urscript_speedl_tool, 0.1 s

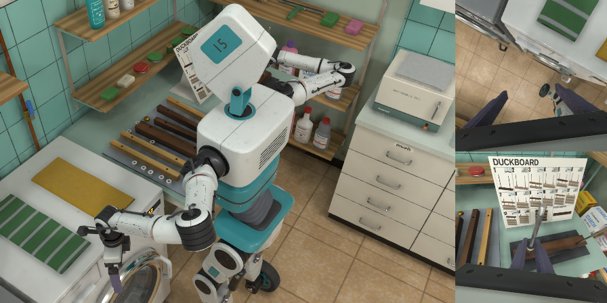R 125 1255 1757, -41 77 50, 78 1 63, 20. L -277 1307 771, 0 100 -1, -9 1 100, 128. Base. Camera 2254, 3 71 71, 100 -5 0

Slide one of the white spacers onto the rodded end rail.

speedl(in_tool([-0.061, 0.001, 0.071, 0.00, 0.00, 0.00]), a=5) # right
rq_move(255) # right
speedl(in_tool([0.000, 0.000, 0.000, 0.00, 0.00, 0.00]), a=5) # left
rq_move(0) # left
set_base([0.000, 0.000, 0.00])
